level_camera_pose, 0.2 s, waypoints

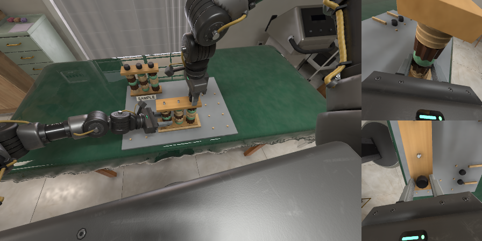R 48 404 364, 0 100 0, -26 0 96, 38. L -62 529 349, 83 41 37, 40 0 -92, 45. Camera 597, 0 84 54, 100 0 0
R512601341500600500474500596038 L484632337583541537540500408045

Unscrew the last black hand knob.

R512601341500600500524500597038 L484633337583542536540500408035
